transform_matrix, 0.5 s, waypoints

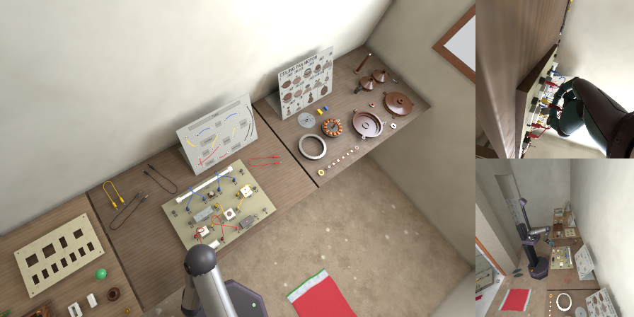R 453 23 67, 49 -80 -35, 87 49 8, 1, tips 19 34 107, 20 54 109, 6 45 63, -11 43 56, -22 42 51. Base. Camera 355 14 1323, 35 -20 -91, -31 -95 9
matrix: -0.109 0.867 0.487 0.453 0.346 0.492 -0.799 0.023 -0.932 0.081 -0.354 0.067; gripper: 0.001; thumb: 0.019 0.034 0.107; index: 0.020 0.054 0.109; middle: 0.006 0.045 0.063; ring: -0.011 0.043 0.056; little: -0.022 0.042 0.051
base: 0.000 0.000 0.000

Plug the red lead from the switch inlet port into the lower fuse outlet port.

matrix: -0.109 0.867 0.487 0.453 0.346 0.492 -0.799 0.021 -0.932 0.081 -0.354 0.061; thumb: 0.019 0.038 0.103; index: 0.021 0.046 0.104; ring: -0.011 0.044 0.056; little: -0.021 0.042 0.051
